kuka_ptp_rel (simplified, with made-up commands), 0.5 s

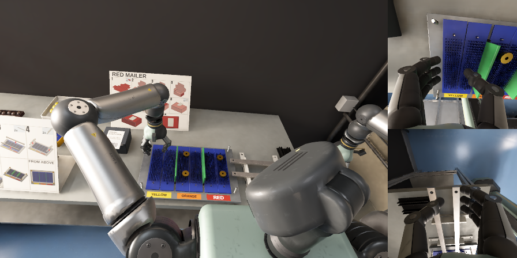R joints 139 63 -140 96 -85 21 -66, 477 -479 97, -3 1 -100, -100 -1 3, 31, tips 0 -25 145, 23 24 147, 0 23 147, -23 24 147. L joints 124 43 -126 99 -74 24 -129, 544 288 82, -2 -2 -100, -1 -100 3, 46, tips 0 33 145, 23 -31 146, 0 -31 146, -23 -31 147. Torso joints 669. Base. Camera -83 214 806, 73 -9 -68, -2 -99 11

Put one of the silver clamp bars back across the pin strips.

R: PTP_REL {A1 0.09, A2 0.16, A3 0.01, A4 0.22, A5 -0.06, A6 -0.08, A7 0.09}
R: GRIP(30.9)
L: PTP_REL {A1 0.28, A2 -0.33, A3 0.85, A4 0.85, A5 -0.49, A6 -0.25, A7 2.69}
L: GRIP(42.9)
L: SET_thumb({thumb_x 0.0, thumb_y -3.4, thumb_z 0.0})
L: SET_index({index_x 0.0, index_y 2.8, index_z -0.3})
L: SET_middle({middle_x 0.0, middle_y 2.9, middle_z 0.0})
L: SET_ring({ring_x 0.0, ring_y 3.0, ring_z -0.1})
